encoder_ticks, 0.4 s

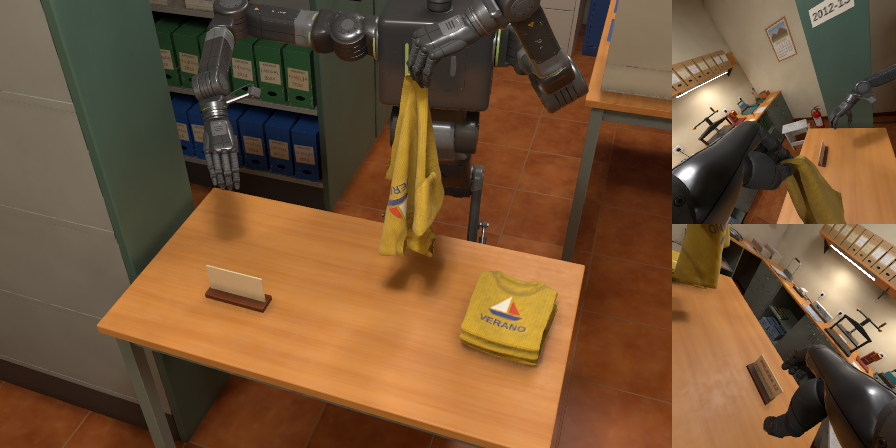R joints 61 100 -67 110 109 -37 -23, 400 -440 253, 16 7 -98, 89 42 18, 73, tips 15 3 124, 21 91 126, 4 91 126, -12 91 122, -27 93 108. L joints 100 12 -34 62 91 -97 0, 487 12 603, -11 -33 -94, -47 85 -24, 0, tips 16 -42 124, 22 -54 127, 4 -47 125, -12 -47 122, -28 -49 109. Torso joints 360. Base. Camera 1717 157 1260, -75 -20 -64, -22 98 -5
2741,3183,1283,3303,3284,1624,1792,73,15,3,124,21,91,126,4,91,126,-12,91,122,-27,93,108,3188,2186,1665,2759,3088,950,2044,0,16,-42,124,22,-54,127,4,-47,125,-12,-47,122,-28,-49,109,360,0,0,2048

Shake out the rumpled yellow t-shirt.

2741,3183,1283,3303,3284,1624,1791,73,15,3,124,21,91,126,4,91,126,-12,91,122,-27,93,108,3258,2170,1577,2607,3221,898,1845,0,21,-85,97,19,-24,112,5,-34,118,-12,-47,122,-28,-50,109,360,0,0,2048
